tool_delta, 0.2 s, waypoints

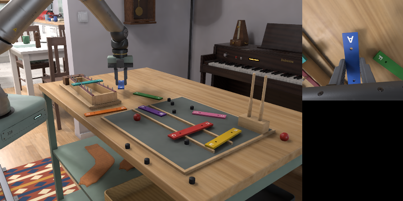R -137 330 1220, 0 100 1, 99 0 10, 27. Base. Camera 1186, 0 32 95, 100 0 0

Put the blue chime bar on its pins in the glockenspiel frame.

R505475463500500532473 B500500500
